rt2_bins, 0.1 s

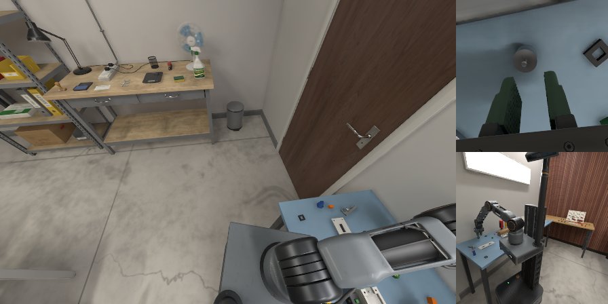R 257 -559 883, 6 -20 -98, -96 -29 0, 28. Base. Camera 15 178 1617, 63 10 -77, 16 -99 0

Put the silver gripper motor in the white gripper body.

0 131 123 124 128 128 128 178 128 128 128
